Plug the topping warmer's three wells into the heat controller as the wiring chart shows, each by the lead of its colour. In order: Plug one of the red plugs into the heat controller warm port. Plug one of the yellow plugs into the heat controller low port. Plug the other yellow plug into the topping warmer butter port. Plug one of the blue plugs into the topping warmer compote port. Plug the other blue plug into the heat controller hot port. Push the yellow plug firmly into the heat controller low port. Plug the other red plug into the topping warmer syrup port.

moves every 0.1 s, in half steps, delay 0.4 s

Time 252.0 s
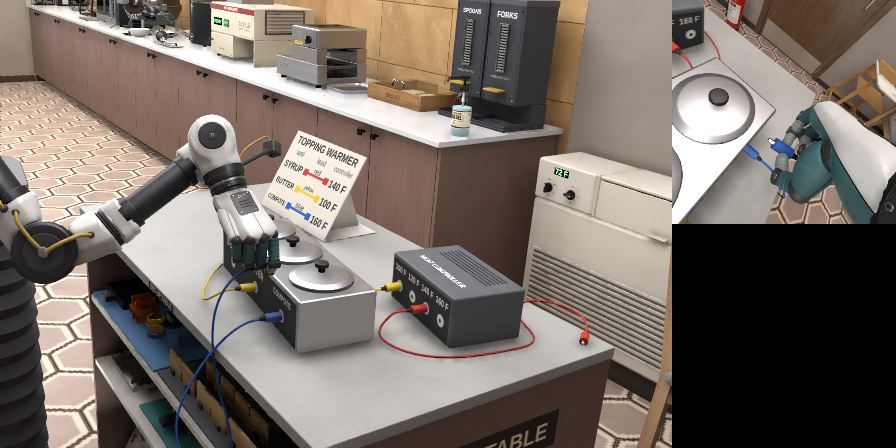C519 R473618533504599510557506418003t518533606i518558607m506545562r490543556l478541551e390610531

R510498445506520501500
R508500443506520501500
R508498443506520503500
R510498445504520504500
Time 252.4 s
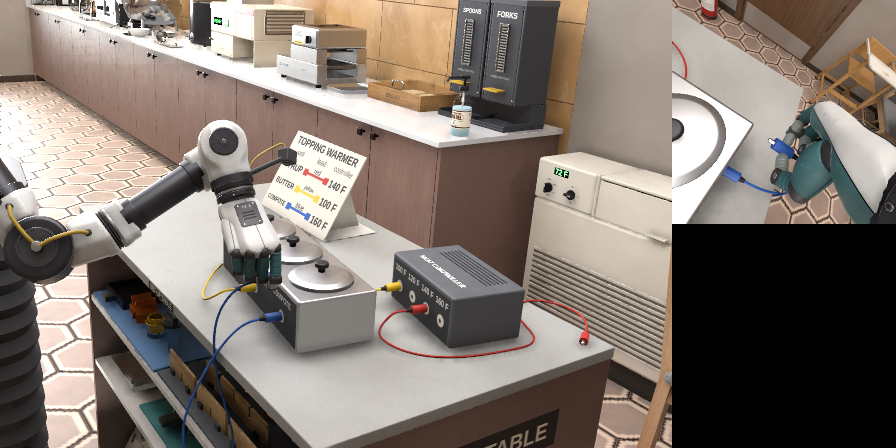C519 R476618522504599513544510411003t518533606i518558607m506545562r490543556l478541551e393605521

R512498444504520502500
R511498447506520501500
R508498445506520501500
R508498445504520502500
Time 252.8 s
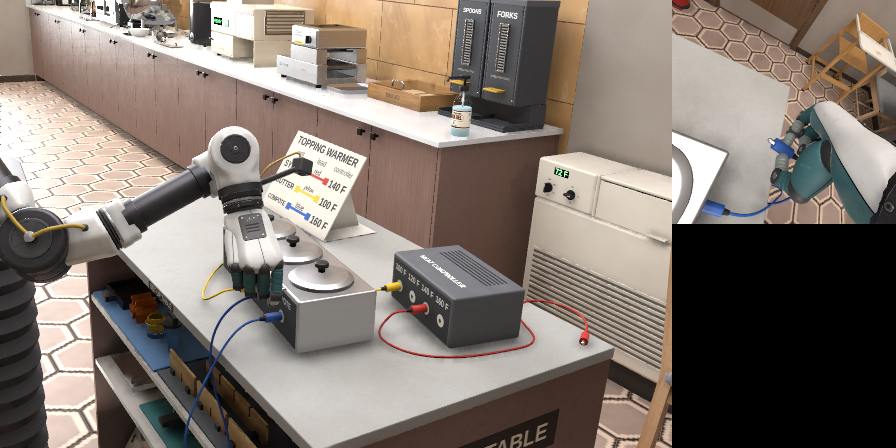C519 R478619511505598517531515406003t518533606i518558607m506545562r490543556l478541551e394600513

R510498445504520502500
R510496445504520502500
R508498445506520501500
R510500445506520501500
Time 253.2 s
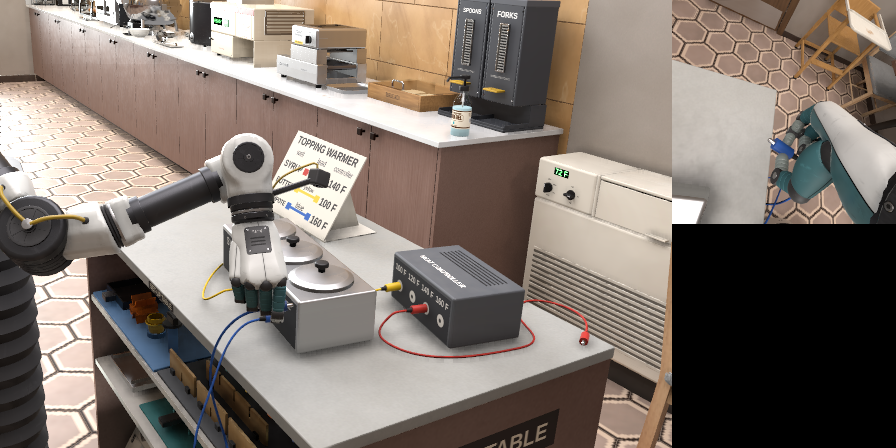C519 R481619499506598521517519403003t518533606i518558607m506545562r490543556l478541551e397594508

R509500449504520502500
R505498469502512500500
Rt499503499
hold
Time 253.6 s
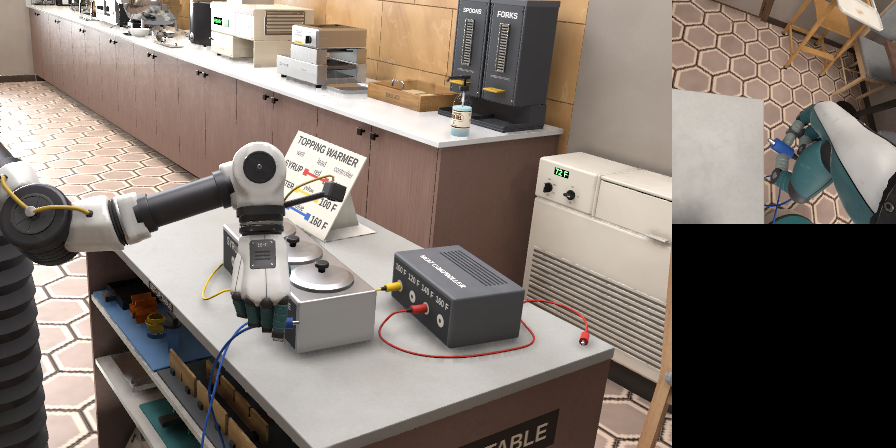C519 R483620488507597523503523403003t518533606i518558607m506545562r490543556l478541551e400589506

hold
hold
hold
B500497505
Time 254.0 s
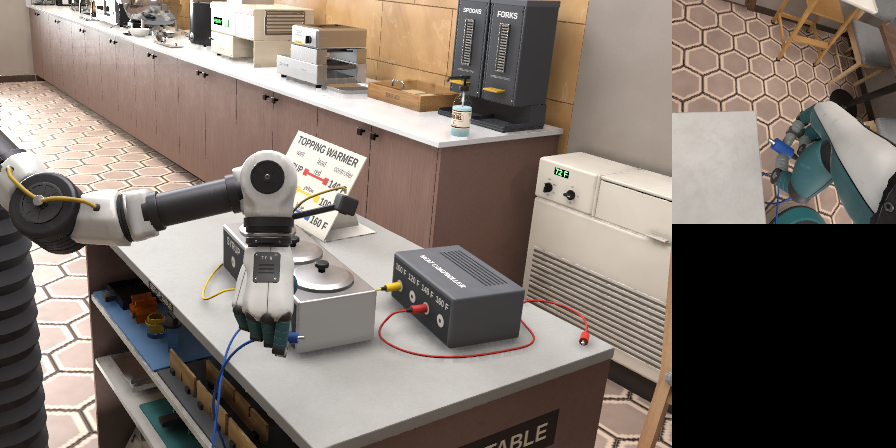C519 R485621481509596525494526404003t518533606i518558607m506545562r490543556l478541551e403585507

B500489518
B500480535
B500471550
B500464561
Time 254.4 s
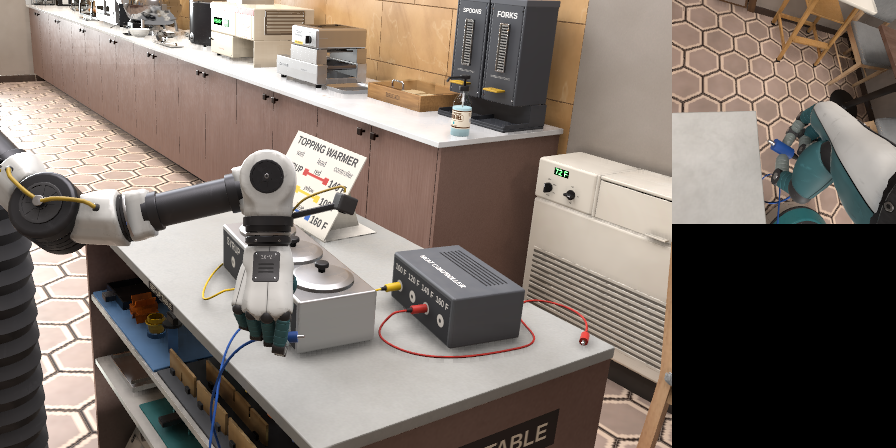C519 R485620481509596525494526404003t517533607i518558607m506545562r490543556l478541551e403585507

B501458570
B501457572
B502457572
B501461567
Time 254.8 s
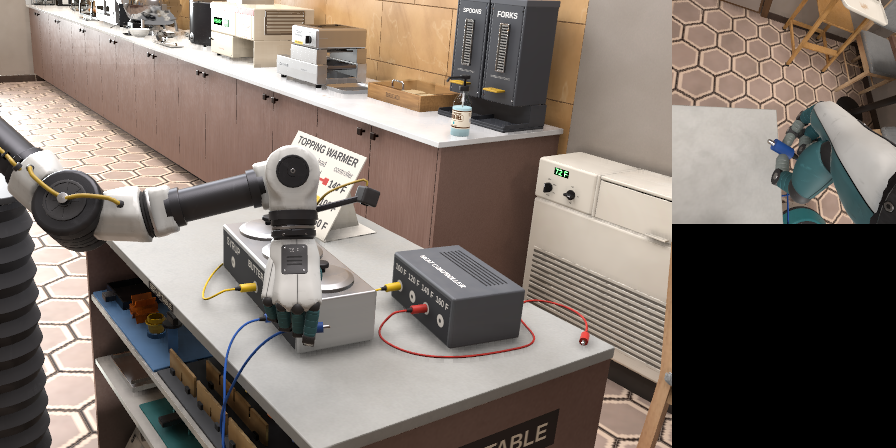C519 R496620489507596526502526403003t517533607i518558607m506545562r490543556l478541551e413585508

B501467558
B500474546
B500483529
B500492513
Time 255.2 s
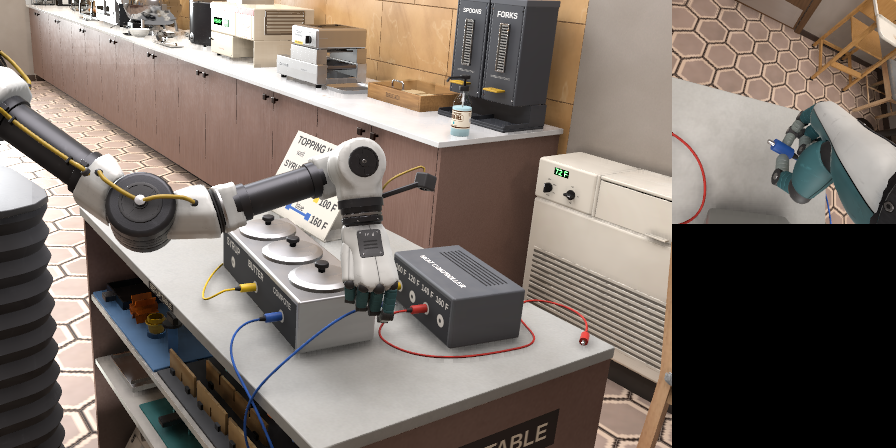C519 R521621511502596527522526406003t517533607i518558607m506545562r490543556l478541551e435585513

hold
hold
hold
hold
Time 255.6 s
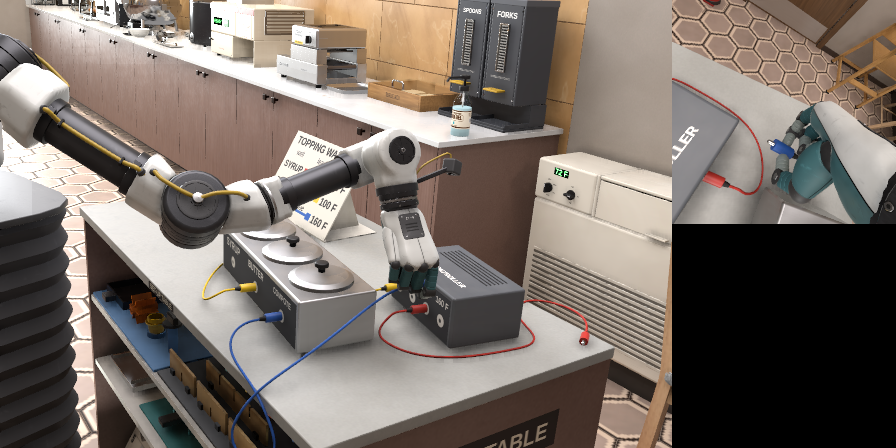C519 R535621529498596527534526410003t517533607i518558607m506545562r490543556l478541551e449586519

hold
Rt501504498i501495498
hold
hold
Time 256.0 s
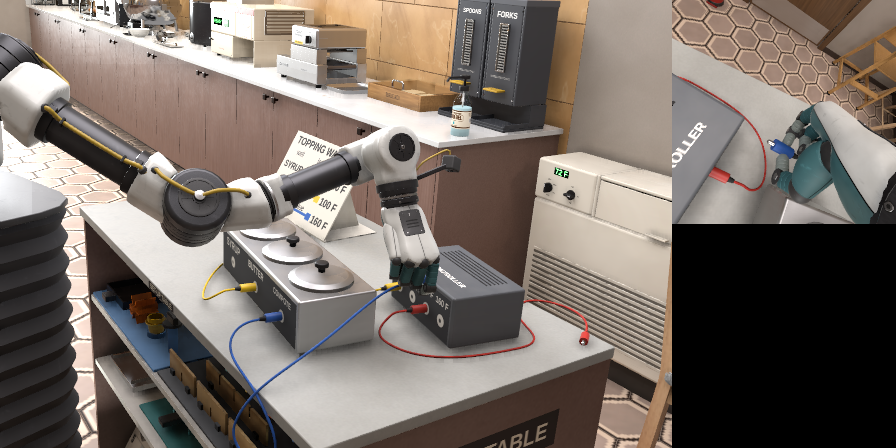C519 R535620530498596526535525410003t517533607i518558607m506545562r490543556l478541551e450586519

hold
hold
hold
hold
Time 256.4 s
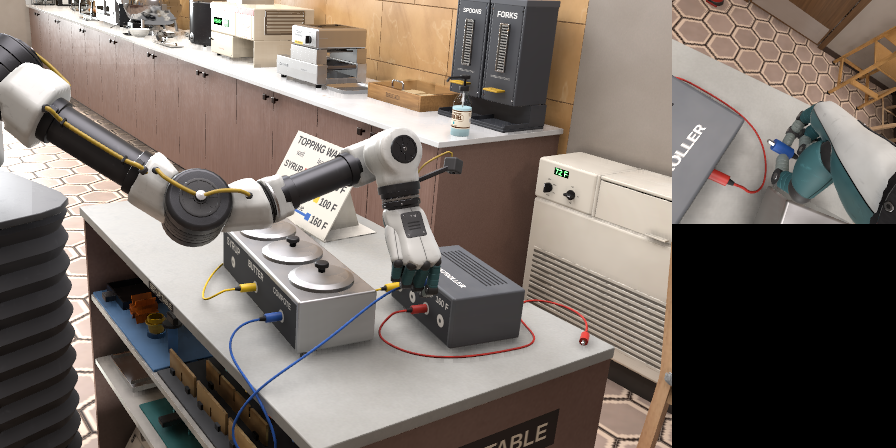C519 R535621530498596527535526410003t517533607i518558607m506545562r490543556l478541551e450585519

R496504500e502506502
R496518500e502522500
R496538500e504540498
R498548498e504550498
R498546498e504550496
R498534498e505544493
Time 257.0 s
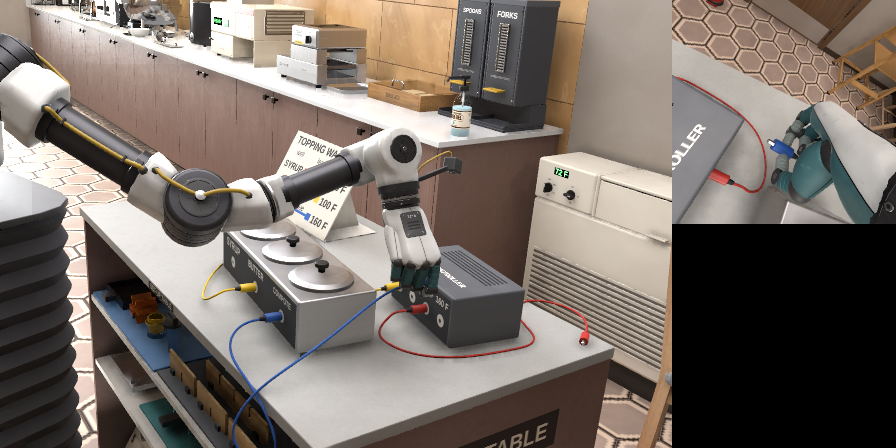C519 R535621530498596527535526410003t517533607i519558607m506545562r490543556l478541551e450586519

R496518500e505530493
R494502501
hold
hold
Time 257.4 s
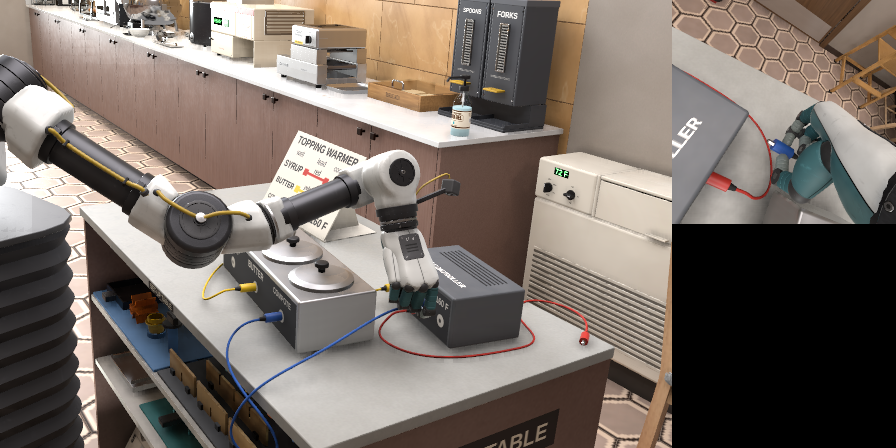C519 R535631530498596527535526410003t517533607i519558607m506545562r490543556l478541551e450595518

hold
R498498500
hold
hold
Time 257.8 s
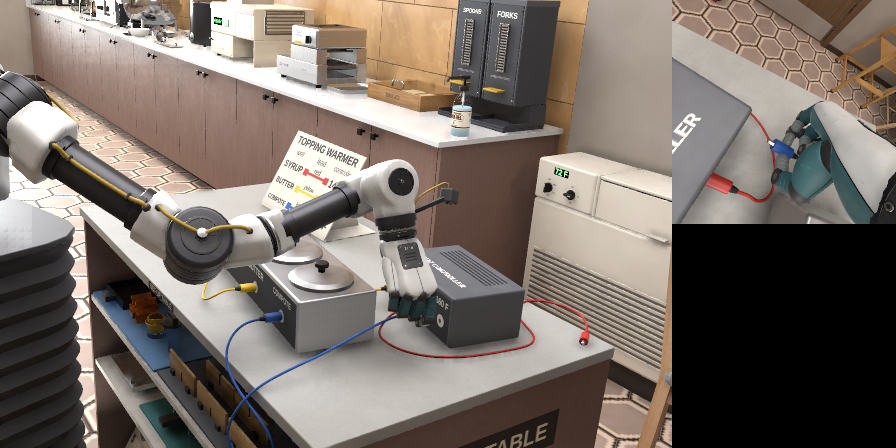C519 R535633530498596527535526410003t517533607i519558607m506545562r490543556l478541551e450599517

hold
hold
hold
R501504506
